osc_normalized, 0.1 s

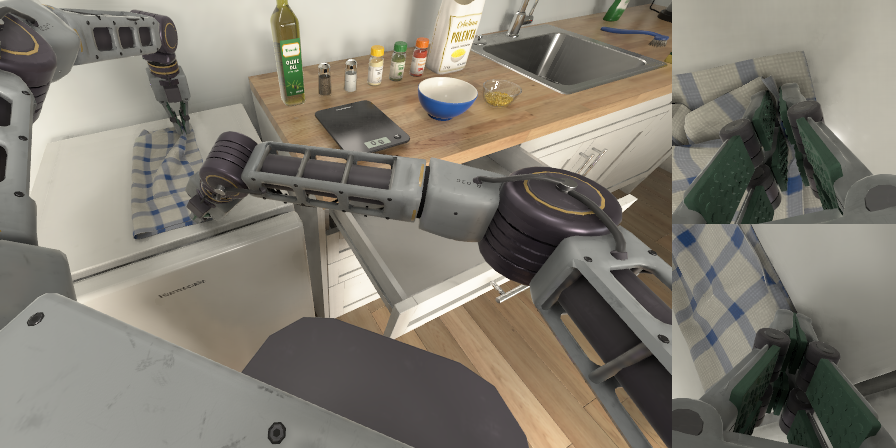R 390 434 111, 11 63 -77, -13 -75 -64, 0. L 642 694 119, -1 16 -99, 76 -64 -12, 7. Camera 99 31 553, 61 22 -76, 34 -94 0

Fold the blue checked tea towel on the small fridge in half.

[0.000, 0.000, 0.000, 0.000, 0.000, 0.000, 0.99, 0.008, -0.001, -0.014, 0.000, 0.000, 0.000, 0.91]
